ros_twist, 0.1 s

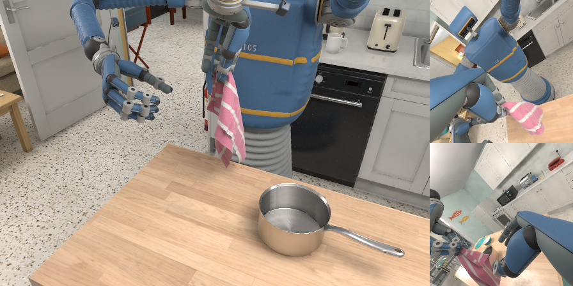R 656 -89 263, -15 95 -28, 99 16 -1, 62, tips 26 30 198, 37 118 200, 7 118 200, -22 119 193. L 621 101 357, 5 -20 -98, 97 26 0, 0, tips 26 -63 198, 36 -84 201, 7 -80 199, -22 -80 193. Camera 1427 462 737, -74 -36 -57, -43 90 1

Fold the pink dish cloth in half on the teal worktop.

right_twist: {linear: {x: -0.047, y: 0.083, z: 0.023}, angular: {x: -0.07, y: -0.03, z: -0.28}}
right_gripper: {position: 0.043}
right_thumb: {thumb_x: 0.000, thumb_y: 0.028, thumb_z: 0.000}
right_index: {index_x: 0.000, index_y: -0.036, index_z: 0.000}
right_middle: {middle_x: 0.000, middle_y: -0.035, middle_z: 0.000}
right_ring: {ring_x: 0.000, ring_y: -0.036, ring_z: 0.000}
left_twist: {linear: {x: 0.002, y: 0.004, z: 0.001}, angular: {x: 0.00, y: 0.00, z: 0.00}}
left_gripper: {position: 0.000}
left_thumb: {thumb_x: 0.000, thumb_y: 0.000, thumb_z: 0.000}
left_index: {index_x: 0.000, index_y: 0.000, index_z: 0.000}
left_middle: {middle_x: 0.000, middle_y: 0.000, middle_z: 0.000}
left_ring: {ring_x: 0.000, ring_y: 0.000, ring_z: 0.000}
